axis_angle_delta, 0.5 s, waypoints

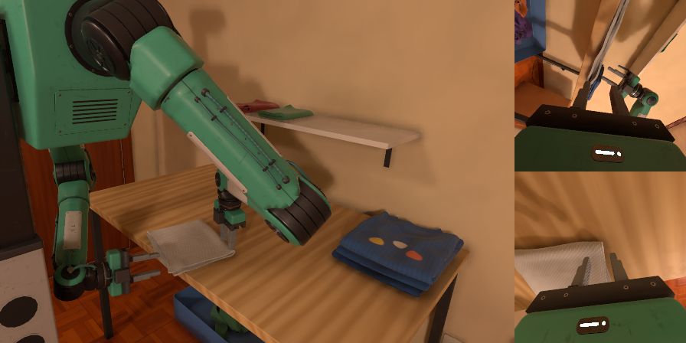R 400 -125 55, 3 9 -100, -22 -97 -10, 37. L 199 -51 29, 97 -22 -9, 14 21 97, 38. Base. Camera -214 -808 584, 69 65 -32, 69 -72 4

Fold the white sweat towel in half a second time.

right position: 0.0 0.0 -1.0
left position: -0.1 -1.8 -2.0; rotation: 0.93 -0.35 -0.10 13.6
